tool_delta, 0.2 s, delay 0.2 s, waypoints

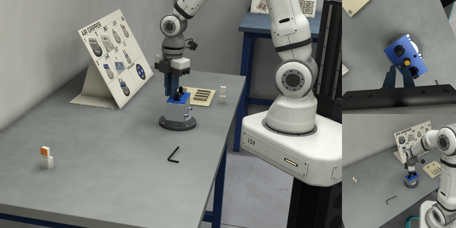R 22 574 1601, 0 100 0, 74 0 -67, 15. Base. Camera 681, 1 37 93, 100 -4 0

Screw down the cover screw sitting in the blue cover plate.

R503498500500500561493 B499500500
